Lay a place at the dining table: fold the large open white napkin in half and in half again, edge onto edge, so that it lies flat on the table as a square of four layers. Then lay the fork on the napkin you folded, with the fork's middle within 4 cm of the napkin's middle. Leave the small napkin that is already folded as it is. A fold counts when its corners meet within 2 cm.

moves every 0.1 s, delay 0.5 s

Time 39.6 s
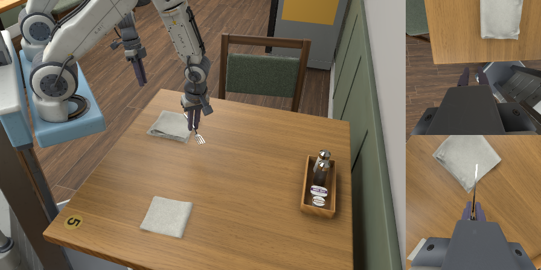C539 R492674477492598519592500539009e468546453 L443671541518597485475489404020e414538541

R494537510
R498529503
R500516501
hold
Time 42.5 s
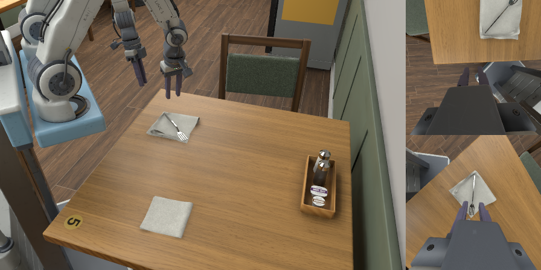C539 R476658500491598519588499547026e448535464 L443671541518597485475489404020e414538541

hold
hold
hold
hold
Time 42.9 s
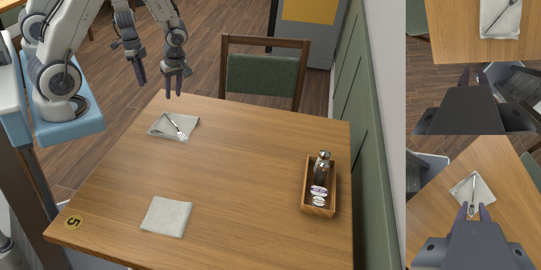C539 R476658500491598519588500547026e449535464 L443671541518597485475489404020e414538541

R500499500
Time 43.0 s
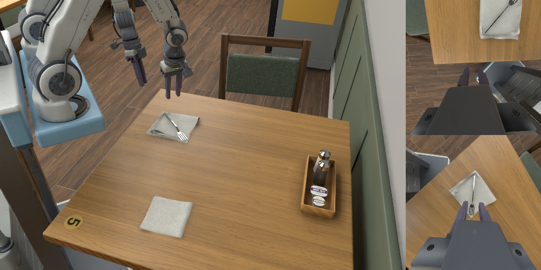C539 R476658500491598519588500547026e449535464 L443671541518597485475489404020e414538541

hold
hold
hold
R500500500
done
